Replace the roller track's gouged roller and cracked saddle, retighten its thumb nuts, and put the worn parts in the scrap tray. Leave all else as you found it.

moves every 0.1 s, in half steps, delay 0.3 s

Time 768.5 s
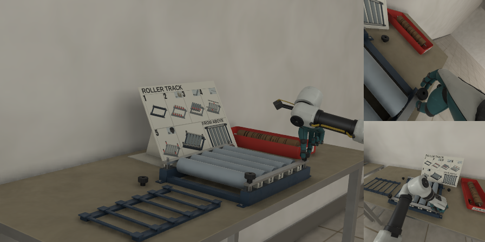C511 R610610698500600500539500592034t515521624i524571625m507571625r490540566l479539559e659574619

R499496498500502500500t500509498i499495499m499496498
R499496498500510500500t502525492i498488496m499488495r500500498l500501498
R499496498500520500500t504540482i497481492m499481491r500500497l501500497
R501496498500526500500i497481492l501500497
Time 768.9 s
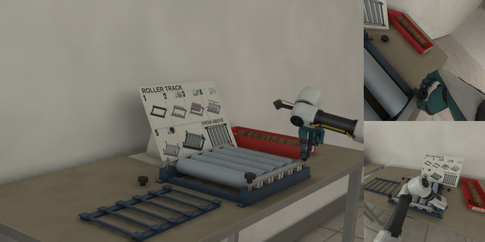C511 R610610698500600500539500592027t515524625i524566626m507567626r490540566l479539559e659574619

R501496498500526500500t504531488i498485495m499485494r500500497l501501498
Rt505533486i498484494m499483492r500500497l500500498
Rt507537483i498483493m499481491l500500498
R503496495500502500500t509541481i497481493m499479490r500500497l500500498
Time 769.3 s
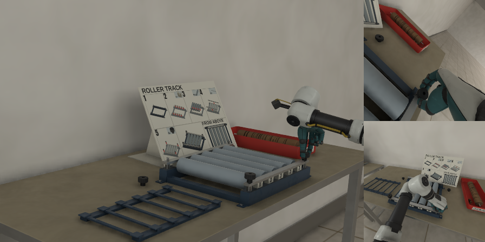C511 R610610698500600500549500587023t514527624i523564625m507566625r490540563l479539557e655574619

Rl500501498
Rr500501497l500501498
R501496498500506500500t509541480l500501498
R501496498500514500500
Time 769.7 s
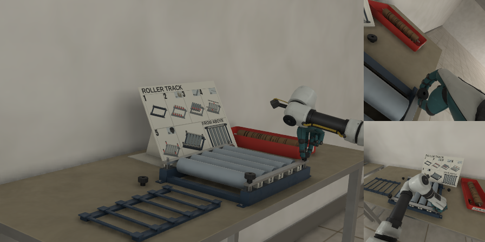C511 R610610698500600500555500584023t513527624i524564625m508566625r490540560l479540554e652574619

R501496498500522500500r500501499l500501499
R503496497502526499500
R503496495500524500500
Rt513541480m497478489r500501499
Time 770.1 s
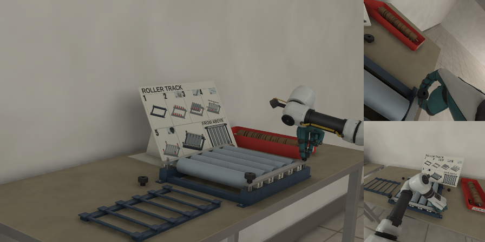C511 R609610698500600500559500581022t512527624i524563625m508567625r490541557l479541552e651574619

hold
hold
R503496495500510500500t515540480m496476489r499501499
R503496495500520500500
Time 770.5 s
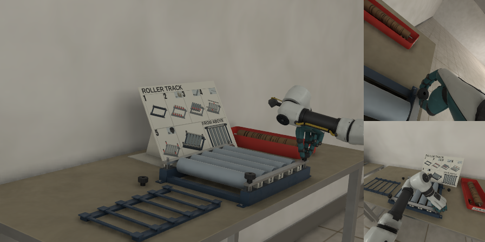C511 R609610698500600500568500573022t510528624i524563625m509567625r490542556l478542551e646573619

R503496495500528500500t516541480
R503496495500528500500t517541480m494475488
R503496495500520500500
Rt519541479m494475487
hold
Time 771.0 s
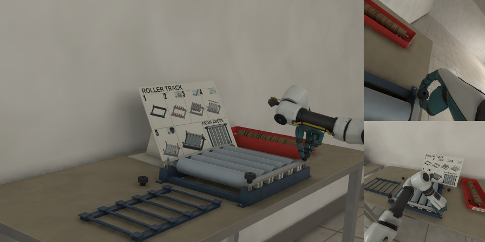C511 R609610698500600500575500567022t509528623i525562625m511567625r490543556l478542551e643572619

hold
R503494495500510500500t520541479m499478490
R503494495499516498500
R503494495499522498500i496481492m501479491
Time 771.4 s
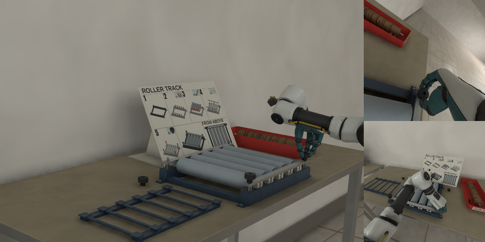C511 R609610698500600500579500561021t509528623i525563625m506566625r489543556l478542551e640571619

R503494497500520500500t520541479m503481491
R503494497500516500500i495479491
hold
Ri493478491m500480490
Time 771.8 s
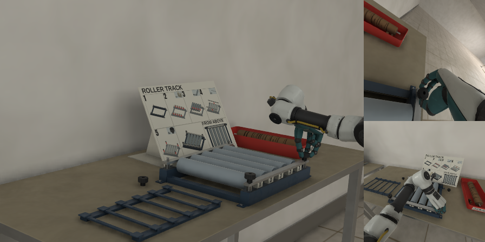C511 R609610698501600500583500556020t510529623i526563625m502564624r489543556l478542551e638570619

hold
hold
R501494498501500502500t512522493i497488496m501490496
R500494500501496502500t499500500i503498500m501502501
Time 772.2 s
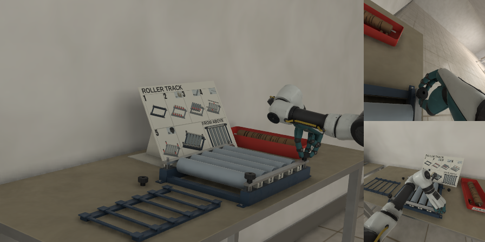C511 R610610697501600500586500551020t511529623i527563625m505565625r489543556l478542551e636569619

Rt499498500i502500500m501504501
R498490501500498500500t499497499i502503499m500506500
R498476501500494500500t502491499i501509499m500512500r500499502l500499502
R497460497500488500500t504486500i499514499m501515500r501497503l500500503
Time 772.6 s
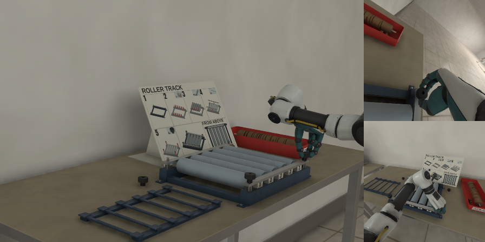C511 R610610697500600500586500552022t511527624i525565626m504564624r489543556l478542551e637569619

R486448485500474500500t504490501i498511501m501508501r500498506l500499504
R470446473501458502500t503496501i498505500r500499503l501497504
R452454461500444500500i498500500m501499500r500500502l501498504
R440466454500438500500t501502500r500500502
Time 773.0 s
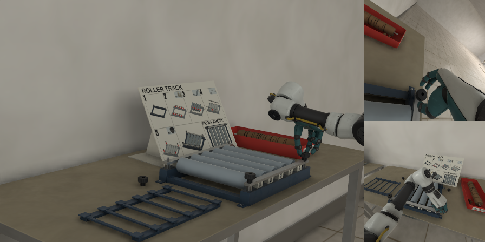C511 R610606698500600500583500555042t512518623i527574625m505576625r490541558l478541553e638569620

R433474450500434500500
R433478450500434500500r500500502l500500502
R430482448500434500500r500500502
R427488445500434500500r500500502
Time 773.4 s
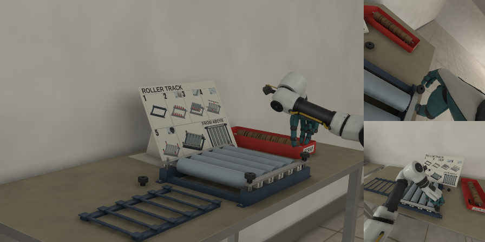C511 R601598692500600500561500579050t515514624i524579625m506579625r490540562l479539557e641573617

R424492442499434502500r500500502
R422496442499434502500
R422496442501434502500
R420498443500434500500
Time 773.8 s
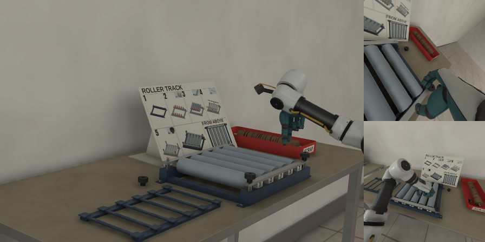C511 R588595682501600500521500598049t515515624i524579625m506579625r490540564l478539559e641578612

R422498442500434500500
R423496444500436500500
R424498442501436502500
R422498442501436502500
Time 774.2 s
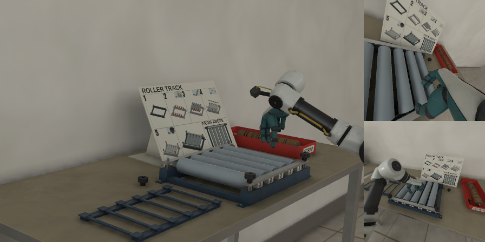C511 R573595672501600500478500598049t515515624i524579625m506579625r490540566l478539559e638581605

R422500440499434502500
R422498440498434501500
R422500440500434500500
R420496441501432502500
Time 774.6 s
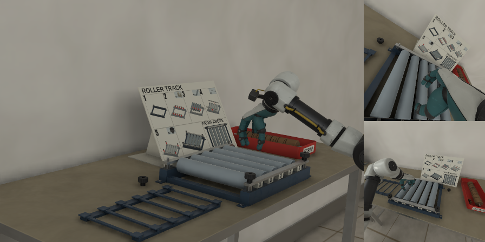C511 R558595661501600500439500579049t515515624i524579625m506579625r490540566l478539559e632582600

R422498442501434502500
R424496442501434502500
R424498442500434500500
R425496444500436500500
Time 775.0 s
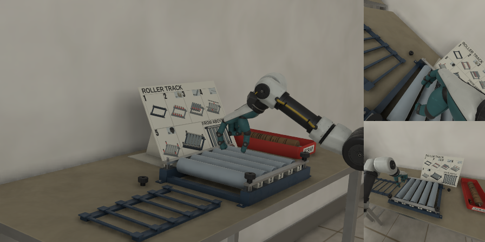C511 R543596650501600500411500546049t515515624i524579625m506579625r490540566l478539559e623579597

R438496453498446501500
R455496464499460502500
R476496480501478502500
R491496490
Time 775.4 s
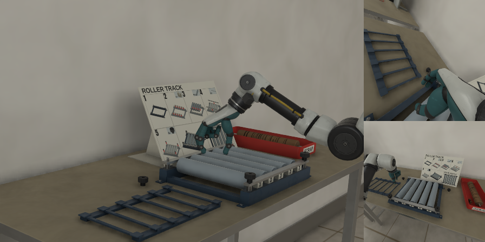C511 R528596640501600500400501504049t515515624i524579625m506579625r490540566l478539559e612572596

hold
hold
hold
R501496498500500500500 B505495504
